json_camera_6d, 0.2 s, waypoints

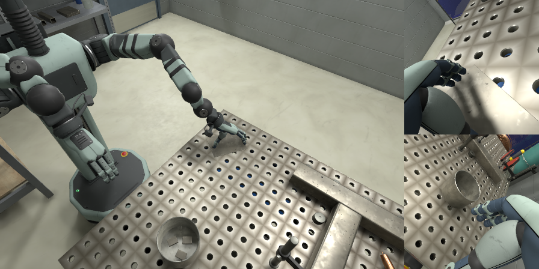R -264 78 601, -2 65 76, 78 49 -40, 81, tips 13 -10 103, 18 89 104, 3 90 105, -11 90 102. L 109 43 898, 5 81 59, -99 14 -10, 81, tips 12 22 97, 18 -100 97, 3 -100 99, -10 -100 96. Camera 716, 2 -65 -76
{"right": {"position": [-0.264, 0.078, 0.601], "rotation": [0.629, -0.584, 0.513, 0.777, 0.487, -0.398], "gripper": 0.081, "thumb": [0.013, -0.010, 0.103], "index": [0.018, 0.089, 0.104], "middle": [0.003, 0.090, 0.105], "ring": [-0.011, 0.090, 0.102]}, "left": {"position": [0.109, 0.043, 0.898], "rotation": [0.163, 0.573, -0.803, -0.985, 0.137, -0.103], "gripper": 0.081, "thumb": [0.012, 0.022, 0.097], "index": [0.018, -0.100, 0.097], "middle": [0.003, -0.100, 0.099], "ring": [-0.010, -0.100, 0.096]}}

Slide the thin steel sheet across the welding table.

{"right": {"position": [-0.264, 0.078, 0.601], "rotation": [0.629, -0.585, 0.513, 0.777, 0.487, -0.399], "gripper": 0.081, "thumb": [0.013, -0.010, 0.103], "index": [0.018, 0.089, 0.104], "middle": [0.003, 0.090, 0.105], "ring": [-0.011, 0.090, 0.102]}, "left": {"position": [0.098, 0.048, 0.896], "rotation": [0.141, 0.578, -0.804, -0.989, 0.111, -0.093], "gripper": 0.081, "thumb": [0.012, 0.021, 0.097], "index": [0.017, -0.100, 0.098], "middle": [0.003, -0.097, 0.100], "ring": [-0.010, -0.101, 0.096]}}
